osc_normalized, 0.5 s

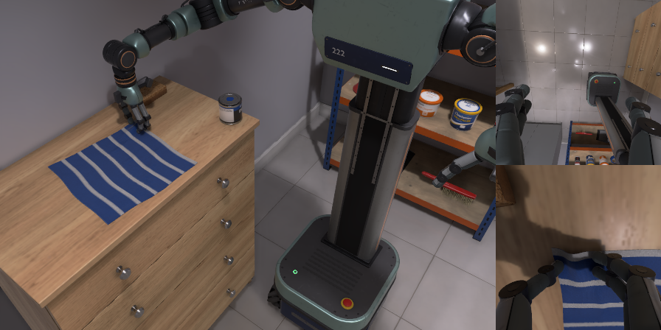R 412 -580 17, 0 1 -100, 9 100 1, 38, tips 0 -29 146, 12 27 147, -12 27 147. L 411 361 287, 0 0 -100, 0 -100 0, 126, tips 0 75 145, 12 -74 147, -12 -74 147. Camera 1059 356 854, -58 -45 -68, -60 80 -1

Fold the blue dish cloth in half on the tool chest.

[0.004, 0.001, -0.005, 0.000, 0.000, 0.000, 0.66, 0.000, 0.045, -0.001, 0.000, -0.047, 0.000, 0.000, -0.047, 0.000, 0.000, 0.000, 0.000, 0.000, 0.000, 0.000, -1.00, 0.000, 0.000, 0.000, 0.000, 0.000, 0.000, 0.000, 0.000, 0.000]
